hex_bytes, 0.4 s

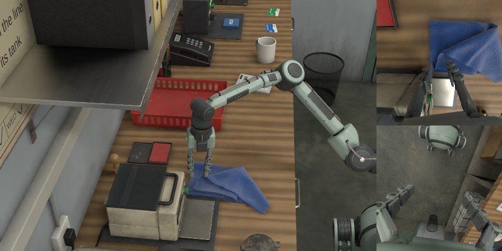R 764 1013 1683, 0 100 0, -99 0 14, 116. L 4 1178 1278, -6 100 -1, 100 6 7, 34. Camera 1256, -2 61 79, 100 3 0

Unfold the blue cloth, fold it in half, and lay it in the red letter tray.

8007FF80080080080000071F7B0923901793395B54
